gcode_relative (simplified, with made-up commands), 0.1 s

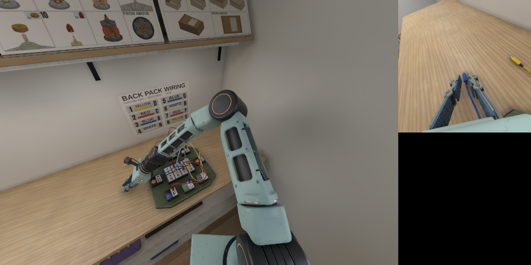R 301 519 36, -18 69 -70, 97 25 0, 21. Head 2 42. Camera 4 138 683, 74 3 -67, 4 -100 0

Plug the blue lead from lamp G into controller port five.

G91 G1 X-0.3 Y0.6 Z-2.7 A0.2 B0.4 C-0.3 S21.3
